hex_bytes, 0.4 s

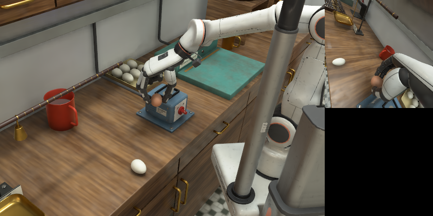R 20 733 1075, 0 100 -1, -100 0 0, 36, tips 22 37 177, 33 94 178, 9 95 178, -15 61 80, -31 60 73. Camera 1756, 3 59 81, 100 -6 0

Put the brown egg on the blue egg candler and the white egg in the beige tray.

5FA74B6DF7FA7FDAB0D75800800800800800800800800800800800800800800800
